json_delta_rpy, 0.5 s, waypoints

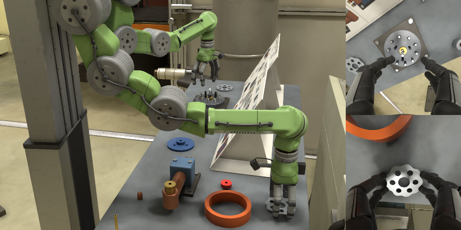R 584 -197 14, 0 0 -100, 3 100 0, 70, tips 18 -43 146, 18 43 146, -18 43 146, -18 -43 146. L 355 546 119, 0 0 -100, -64 -77 0, 55, tips 19 45 147, 18 -26 146, -18 -59 147, -18 59 146. Base. Camera 399 -1121 699, -11 91 -41, 99 11 -2

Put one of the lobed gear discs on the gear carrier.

{"right": {"position": {"x": -1.1, "y": -0.8, "z": 4.3}, "rotation": {"roll": -0.2, "pitch": 0.2, "yaw": 0.0}, "grip": 0.42, "thumb": {"thumb_x": 0.0, "thumb_y": 13.5, "thumb_z": -0.9}, "index": {"index_x": 0.0, "index_y": -23.3, "index_z": -2.9}, "middle": {"middle_x": 0.0, "middle_y": -22.5, "middle_z": -3.0}, "ring": {"ring_x": 0.0, "ring_y": 23.3, "ring_z": -3.0}}, "left": {"position": {"x": 0.3, "y": -0.4, "z": 0.2}, "thumb": {"thumb_x": 0.1, "thumb_y": -0.1, "thumb_z": 0.1}, "index": {"index_x": 0.0, "index_y": 0.5, "index_z": -0.2}, "middle": {"middle_x": 0.0, "middle_y": -0.1, "middle_z": 0.1}, "ring": {"ring_x": 0.0, "ring_y": -0.3, "ring_z": 0.4}}}
